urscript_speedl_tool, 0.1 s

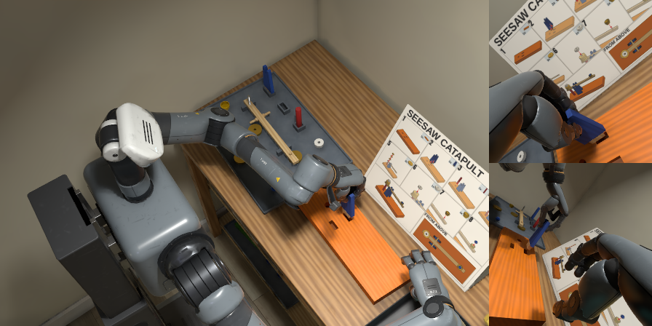R 258 1410 579, -6 87 50, -10 -50 86, 49, tips 17 14 124, 27 80 125, 6 80 124, -16 81 121. L 131 1415 812, 0 100 0, -86 0 -51, 6, tips 17 -35 123, 24 -57 124, 6 -57 124, -13 -42 57. Camera 1562, -9 83 55, 99 11 0

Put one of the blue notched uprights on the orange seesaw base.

speedl(in_tool([0.000, 0.000, 0.000, 0.00, 0.00, 0.00]), a=5) # right
rq_move(123) # right
set_thumb([0.000, 0.000, 0.000]) # right
set_index([0.000, 0.000, 0.000]) # right
set_middle([0.000, 0.000, 0.000]) # right
set_ring([0.000, 0.000, 0.000]) # right
speedl(in_tool([0.001, 0.000, 0.017, 0.00, 0.00, 0.00]), a=5) # left
rq_move(255) # left
set_thumb([0.000, 0.000, 0.000]) # left
set_index([0.000, 0.000, 0.000]) # left
set_middle([0.000, 0.000, 0.000]) # left
set_ring([0.000, 0.000, 0.000]) # left
